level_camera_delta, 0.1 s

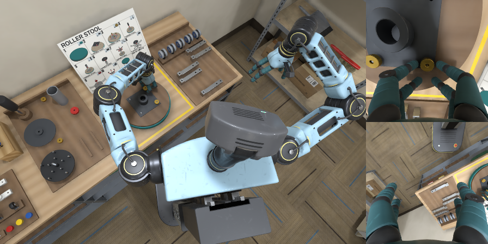R 400 669 470, 0 100 0, -99 0 -16, 112, tips 19 -66 131, 19 66 131, -19 66 131, -19 -66 131. L -107 1012 589, 0 100 0, -67 0 74, 33, tips 18 25 131, 19 -24 131, -19 -17 129, -19 17 129. Base. Camera 1861, 8 93 35, 100 -9 0

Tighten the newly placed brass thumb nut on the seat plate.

R500500500 L490500506500423500499t500499500i500500500m500495501r500504501 B500500500
